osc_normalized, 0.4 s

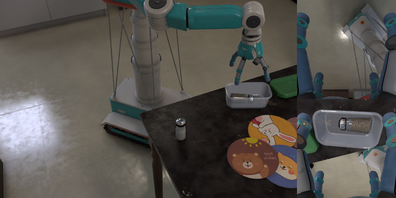R 612 -374 893, 10 4 -99, -94 34 -8, 126, tips 0 -70 124, 71 0 123, 0 71 123, -71 0 123. L 417 -44 1043, 0 0 -100, 0 -100 0, 126, tips 0 73 123, 73 0 123, 0 -73 123, -73 0 123. Camera 723 -1307 1611, -35 64 -68, 90 44 -6

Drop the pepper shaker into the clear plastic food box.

[-0.224, -0.050, 0.310, 0.000, 0.000, 0.000, -1.00, 0.000, -0.017, -0.006, 0.000, 0.000, 0.000, 0.000, 0.000, 0.000, 0.000, 0.000, 0.000, 0.000, 0.000, 0.000, 0.000, 0.000, 0.000, -1.00, 0.000, 0.000, 0.000, 0.000, 0.000, 0.000, 0.000, 0.000, 0.000, 0.000, 0.000, 0.000]
